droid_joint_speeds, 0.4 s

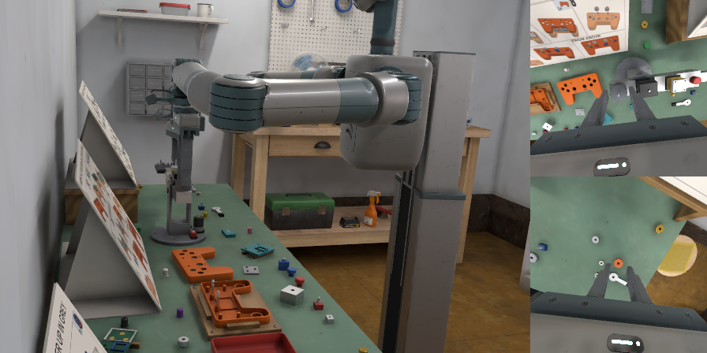R joints 82 56 -89 97 85 -84 14, 614 -379 73, 0 0 -100, 46 -89 0, 37. L joints 88 34 -83 110 90 -96 -92, 563 136 174, 1 1 -100, 21 -98 0, 49. Torso joints 674. Base. Camera 478 1505 503, -8 -97 -22, -100 7 6

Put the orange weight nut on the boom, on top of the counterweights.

[-0.12, -0.03, -0.02, -0.04, -0.08, 0.12, 0.00, 0.71, 0.00, 0.00, 0.00, 0.00, 0.00, 0.00, 0.00, 0.62, 0.000, 0.000, 0.000, 0.000]
